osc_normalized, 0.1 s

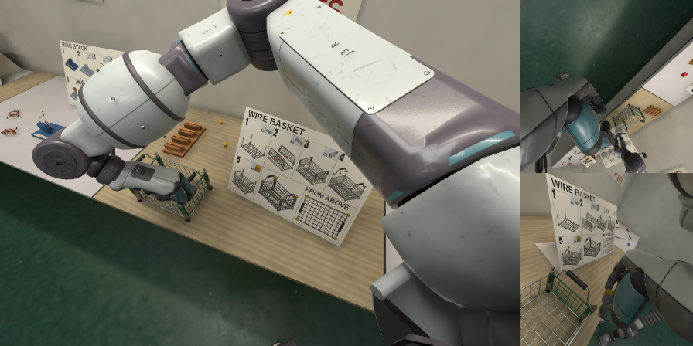R 530 24 992, -1 -14 -99, -56 -82 13, 3, tips 24 40 133, 27 71 135, 9 55 79. L 522 593 1135, 33 -94 3, 5 5 100, 5, tips 24 -40 133, 27 -76 136, 9 -54 93. Base. Head -27 51. Camera 159 -34 1480, 56 -29 -77, -46 -89 0

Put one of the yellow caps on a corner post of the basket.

[0.006, 0.013, -0.043, 0.008, 0.005, 0.000, 1.00, 0.000, 0.000, 0.000, 0.000, 0.000, 0.000, 0.000, 0.000, 0.000, 0.000, 0.000, 0.000, 0.000, 0.000, 0.000, 0.92, 0.000, 0.000, 0.000, 0.000, 0.000, 0.000, 0.000, 0.000, 0.000, 0.000, 0.000, 0.000, 0.000, 0.000]
